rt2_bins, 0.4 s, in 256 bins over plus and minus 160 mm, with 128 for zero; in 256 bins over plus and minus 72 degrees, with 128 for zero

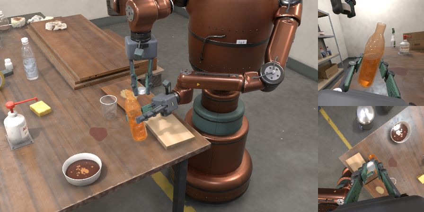R 700 -270 269, 0 0 -100, 44 -90 0, 28. L 655 -307 110, 82 -57 0, -53 -77 -36, 55. Camera 1652 -14 857, -81 -17 -56, -21 98 2

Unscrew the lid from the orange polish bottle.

0 128 128 128 128 128 128 219 117 118 128 139 120 128 172
